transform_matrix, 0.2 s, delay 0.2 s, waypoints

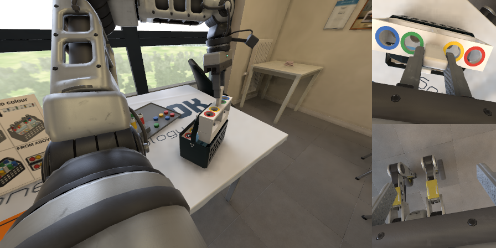R 351 -198 1047, 0 0 -100, 0 -100 0, 110. L 394 354 1033, 7 -16 -98, -91 -42 0, 28. Base. Head 58 36. Camera 86 74 1192, 43 69 -59, 85 -53 0
right matrix: 1.000 0.000 0.000 0.351 0.000 -1.000 0.000 -0.198 0.000 0.000 -1.000 1.047; gripper: 0.110
left matrix: 0.411 -0.909 0.073 0.394 -0.894 -0.417 -0.160 0.354 0.176 0.001 -0.984 1.033; gripper: 0.028
base: 0.000 0.000 0.000
head: 1.012 0.627

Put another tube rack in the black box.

left matrix: 0.419 -0.905 0.075 0.394 -0.891 -0.425 -0.159 0.353 0.176 0.000 -0.984 1.028; gripper: 0.018
base: -0.001 0.000 0.000
head: 1.010 0.627
